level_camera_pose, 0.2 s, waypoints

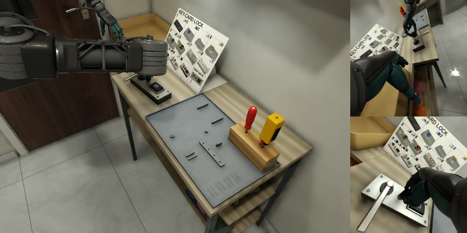R -138 696 979, 0 100 0, 76 0 65, 21, tips 14 30 124, 24 65 125, 6 65 126, -10 43 56. L -362 634 1264, 0 100 0, -84 0 54, 96, tips 15 12 123, 21 -106 124, 4 -106 125, -13 -107 122. Base. Camera 783, 0 71 71, 100 1 0
R465674495500600500576500565021t500500500i500500500m500500500r500500500 L409659566500600500416500554096t500500500i500500500m500500500r500500500 B500500500

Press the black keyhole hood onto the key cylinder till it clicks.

R465674495500600500576500565006t501519494i498491497m500490496
